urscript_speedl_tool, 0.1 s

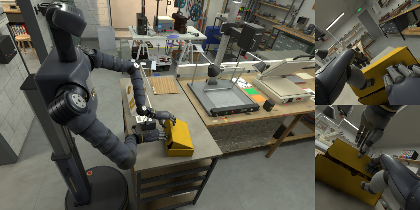R 107 908 773, 78 60 21, 60 -80 5, 35, tips 15 22 124, 21 72 125, 5 71 125, -12 73 122, -27 75 110. L 144 844 824, 49 87 3, -87 49 -5, 44, tips 15 -18 124, 21 -76 125, 4 -77 125, -13 -77 122, -28 -79 109. Base. Camera 1860, 5 63 77, 100 -8 0

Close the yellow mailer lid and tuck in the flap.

speedl(in_tool([0.006, 0.016, -0.009, 0.00, 0.00, 0.00]), a=5) # right
rq_move(159) # right
set_thumb([0.000, 0.000, 0.000]) # right
set_index([0.000, 0.000, 0.000]) # right
set_middle([0.000, 0.000, 0.000]) # right
set_ring([0.000, 0.000, 0.000]) # right
set_little([0.000, 0.000, 0.000]) # right
speedl(in_tool([0.002, -0.016, 0.027, -0.38, 0.01, -0.01]), a=5) # left
rq_move(113) # left
set_thumb([0.000, 0.016, 0.000]) # left
set_index([0.000, -0.013, 0.000]) # left
set_middle([0.000, -0.017, 0.000]) # left
set_ring([0.000, -0.016, 0.000]) # left
set_little([0.000, -0.012, 0.000]) # left
set_base([0.000, 0.000, 0.00])
